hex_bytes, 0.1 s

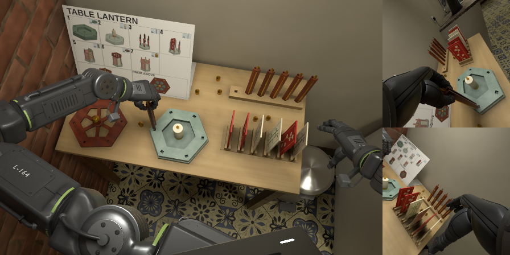R 336 754 225, -15 98 10, -13 -12 98, 81, tips 13 -10 103, 18 89 104, 3 90 105, -11 90 102, -24 88 86. L -129 850 378, 0 100 0, -95 0 -31, 10, tips 14 -28 105, 20 -49 106, 5 -51 106, -8 -34 53, -18 -33 48. Base. Camera 1063, 0 94 34, 100 0 0

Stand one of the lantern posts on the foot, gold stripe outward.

800800800800800800000800800800800800800800800800800800800800800800800800800800800800FFF800800800800800800800800800800800800800800800800800800
